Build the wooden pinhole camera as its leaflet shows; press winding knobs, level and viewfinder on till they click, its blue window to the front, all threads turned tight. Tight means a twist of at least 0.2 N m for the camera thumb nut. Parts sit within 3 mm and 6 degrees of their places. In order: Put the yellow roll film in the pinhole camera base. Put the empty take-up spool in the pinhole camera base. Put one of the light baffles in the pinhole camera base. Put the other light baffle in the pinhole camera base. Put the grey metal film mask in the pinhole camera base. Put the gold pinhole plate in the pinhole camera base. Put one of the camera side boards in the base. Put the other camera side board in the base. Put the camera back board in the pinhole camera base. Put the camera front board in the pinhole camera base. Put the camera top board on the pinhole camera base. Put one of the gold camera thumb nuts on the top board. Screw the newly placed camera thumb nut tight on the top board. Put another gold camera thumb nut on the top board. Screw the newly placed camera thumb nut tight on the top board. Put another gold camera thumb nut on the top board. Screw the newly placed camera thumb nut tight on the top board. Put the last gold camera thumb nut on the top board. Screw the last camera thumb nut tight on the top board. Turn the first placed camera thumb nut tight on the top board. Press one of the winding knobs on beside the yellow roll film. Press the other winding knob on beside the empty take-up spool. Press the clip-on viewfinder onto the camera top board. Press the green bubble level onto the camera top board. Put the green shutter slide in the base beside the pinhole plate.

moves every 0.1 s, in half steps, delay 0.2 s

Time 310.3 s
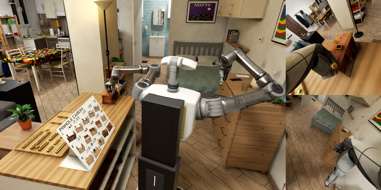C524 R650617572500600500544500590104t509490633i525612635m507613635r489613631e691605491 L425669628500600499564499423017t516465634i525433635m506432635r489454561e521608613

L496498498503600498500t500489497
L496498498502578496500t500489497e421500506
L496498498502542496500t500489497m500506498
Lt500489497
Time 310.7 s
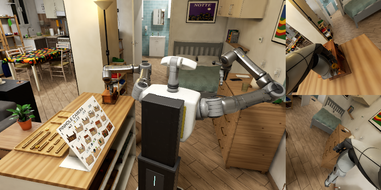C524 R650617571500600500544500590104t509490633i525612635m507613635r489613631e691605491 L425669628499600500500500400017t516466634i525433635m507433636r489454561e502608617

Lt500489497
Lt500489497
Lt500494499i500502500m500503499
L499498496500496500500t500499500i500499500m500501500
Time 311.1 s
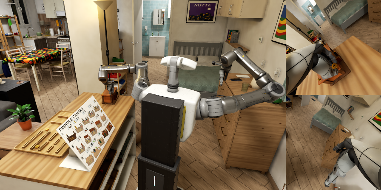C524 R650617572500600500544500590104t509490633i525612635m507613635r489613631e691605491 L424669628500600500482500402017t516466634i525433635m507433636r489454561e496607617

L500498497500490500500t500501500m500499500
L500498497500484500500
L500498497500460500500t500501500i500499500m500499500
L502500496500426500500t500501500m500499500
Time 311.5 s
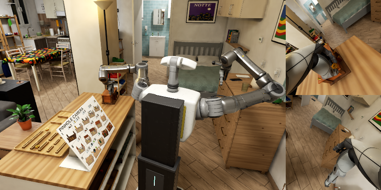C524 R650617572500600500544500590104t509490633i525612635m507613635r489613631e691605491 L424669628501600500486501401020t516468634i525432635m507431636r489454561e497607617

L503498498500400500500t500503500i500497500m500497500e606500487
L504496499498392501500t500502500
L503496498498392501500r500500501
L502498499498392501500t500501500m500499500r500502505
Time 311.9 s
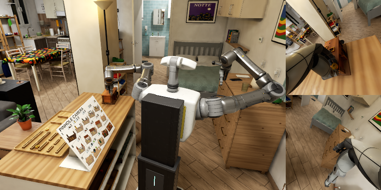C524 R650617572500600500544500590104t509490633i525612635m507613635r489613631e691605491 L425669628502600501539500408024t515470634i526429635m507429636r489454561e509607616

L500498500500398503500r500501506
L500498503498406504500r500501506
L501500502497408502500r500501505
L500502503497406502500
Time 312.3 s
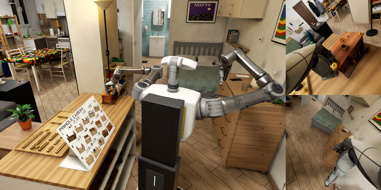C524 R650617572500600500544500590104t509490633i525612635m507613635r489613631e691604491 L425669628502600501591499458026t515471634i526428635m507428636r489455566e528611611

L498502501497402502500i500499500m500500499r500501502
L498502501498396501500r500500501
L496500501498390501500r500500501
L496500501497390500500e430520522
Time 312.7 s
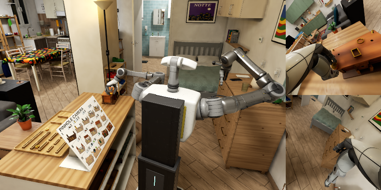C524 R650617572500600500544500590104t509490633i525612635m507613635r489613631e691605491 L425669629501600501597499524027t515471634i526428635m507428635r489457570e532625609

L496500498497390500500
L496498498499388498500e402484527
L496498498499412498500
L498496497498454497500
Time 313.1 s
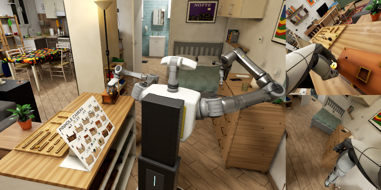C524 R650617572500600500544500590104t509490633i525612635m507613635r489613631e691604491 L425669629499600501553500585027t515471634i526427635m507428635r489457571e520631613

hold
hold
L502498499502500499500
hold
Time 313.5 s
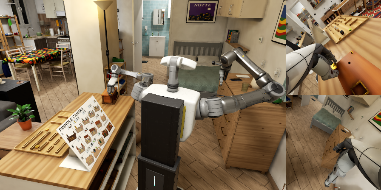C524 R650617572500600500544500590104t509490633i525612635m507613635r489613631e691604491 L425669629500600500525500597027t515471634i526427635m507428635r489457571e509629616

L499500498
L498500497500502500500t500497500i500503500m500503500
L499500496500504500500t501494500i500506500m500506500
L500498497500506500500t501491500i500509500m500509500
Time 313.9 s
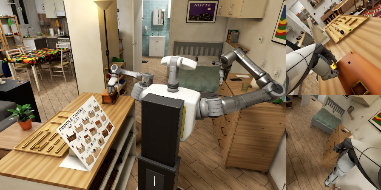C524 R650617572500600500544500590104t509490633i525612635m507613635r489613631e691604491 L425669629500600500525500597027t515471634i526427635m507428635r489457571e508628616

L500498497500510500500t501496500i500505500m500499500
L500498497500520500500t500499499i500501499m500501499
L500500497500532500500t500493498i499502499m500504498r500500499e534502493
L500498497500552500500t501489496i499505498m500506498r500500497
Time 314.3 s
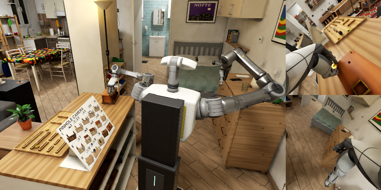C524 R650617571500600500544500590104t509490633i525612635m507613635r489613631e691604491 L425669629500600500531500595019t516467635i526433636m507431636r489457571e509629616

L502498496502576499500t501488496i499506498
L502498496501592502500t501488496r500500497
L502496496501596502500t501488497m500506498r500500497e578498475
L500496497501598502500t501488497r500500497
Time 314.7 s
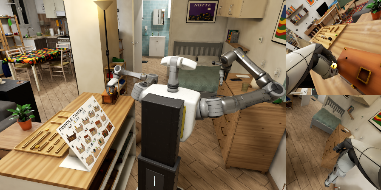C524 R650617572500600500544500590104t509490633i525612635m507613635r489613631e691605491 L425670629502600500567499574017t516466634i526433635m507432635r489457568e518630614

L499496496501598502500t501488497r500500497
L499496496502596503500t501489497i499506498r500499497e536444489
L499498496502590503500t501488496r500499497
L499496496501586502500t501488497m499506498
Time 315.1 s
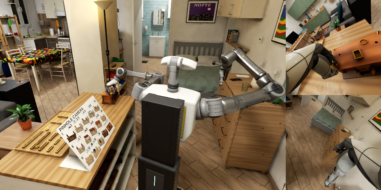C524 R650617571500600500544500590104t509490633i525612635m507613635r489613631e691604491 L425670629501600500599498515017t516466634i526433635m507432635r489456564e531626610

L498496497501582502500t501488497r500499498
L498498497501584502500t501489497
L498498497500588500500t501488497r500498499
L498496497502592499500t501488497
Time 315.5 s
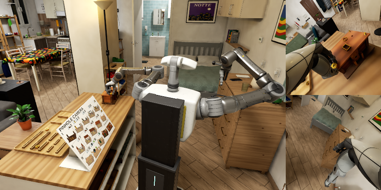C524 R650617571500600500544500590104t509490633i525612635m507613635r489613631e691604491 L425670628500600500590500456017t516466634i526433635m506432635r489455561e530611610

L496496498503596498500t501488497e407472521
L496498498503598498500t501489497
L496498498502598499500t501488497e400484514
L496496498502598499500t501488496
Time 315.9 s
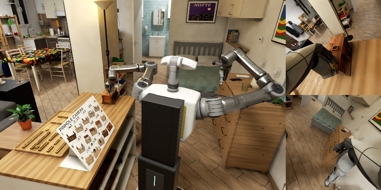C524 R650617571500600500544500590104t509490633i525612635m507613635r489613631e691604491 L425670628500600499545500411017t516466634i526433635m506432635r489453560e516604614

L496496498502600496500t501488496
L496498498502578496500t501488496i499506499e422490501
L497496500503542498500t500488496m500505498
Lt500488496
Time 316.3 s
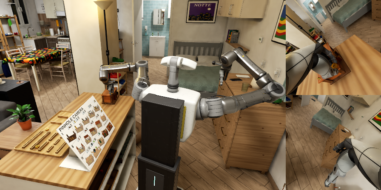C524 R650617572500600500544500590104t509490633i525612635m507613635r489613631e691605491 L424670628500600499478499402017t516466634i526433635m506433635r489453560e497603616

Lt500487496
Lt500487496
Lt500494498i499503499m500502499
L499496498500496500500t500499500i500499500m500500501
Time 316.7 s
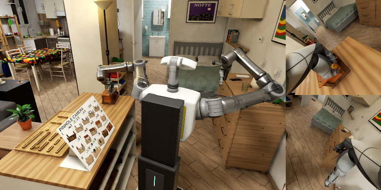C524 R650617572500600500544500590104t509490633i525612635m507613635r489613631e691605491 L424669628500600501468501405017t516466634i526433635m506433635r489453560e491601616

L499498498500490500500t500501500m500499500
L500498497500484500500i500499500
L500498497499462498500i500499500m500499499
L500498497500430500500t500501500m500498500
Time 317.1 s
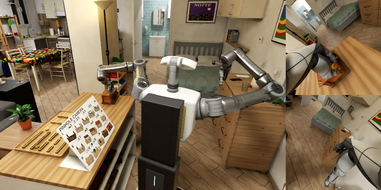C524 R650617572500600500544500590104t509490633i525612635m507613635r489613631e691604491 L424669628500600500472500404020t516468634i526432636m506432635r489453560e492601616

L502498496500406500500t500503500i500497500m500497500e593496494
L505496497500398500500
L505496497498396501500t500501500
L503498498498396501500i500499500m500499500r500502505e610520479
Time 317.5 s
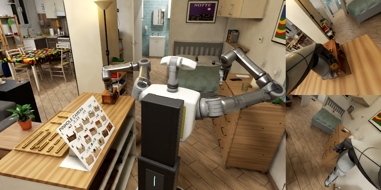C524 R650617572500600500544500590104t509490633i525612635m507613635r489613631e691605491 L424670628501600500523500403025t515470634i526429636m506429635r489453560e503600616

L502498499500400503500i500499500r500503507
L500498500500406503500r500503507
L498498501498414504500t500501500r500501505
L500498503497418502500r500500504
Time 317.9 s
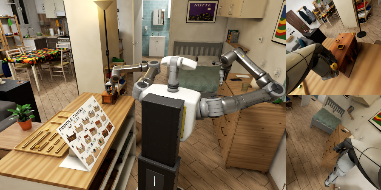C524 R650617572500600500544500590104t509490633i525612635m507613635r489613631e691604491 L425669628502600501581499441026t515470634i526428636m506428635r489456566e522602612

L500500503498416501500
L498502501498412501500
L497502500497406502500
L497500500497400502500
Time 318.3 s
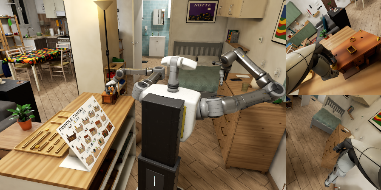C524 R650617571500600500544500590104t509490633i525612635m507613635r489613631e691604491 L425669628502600501600498497027t515471634i526428636m506428635r489457571e532613610

L497500500498396501500e448544517
L496500498499396498500
L496500498499396498500
L496498498499396498500e403490526
